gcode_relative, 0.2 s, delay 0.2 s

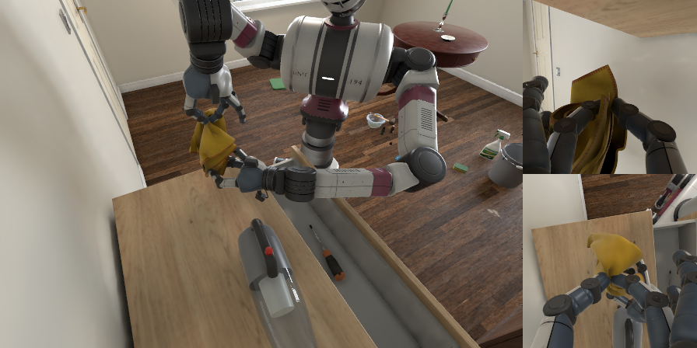R 506 -233 469, -16 -22 -96, -66 75 -5, 0, tips 0 -9 145, 23 78 145, 0 8 147, -23 77 145. L 532 -225 321, -5 -98 -17, 100 -5 0, 0, tips 0 9 145, 23 -77 145, 0 -6 148, -23 -78 145. Camera 962 45 826, -65 -21 -73, -31 95 0

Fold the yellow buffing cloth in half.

G4 P0
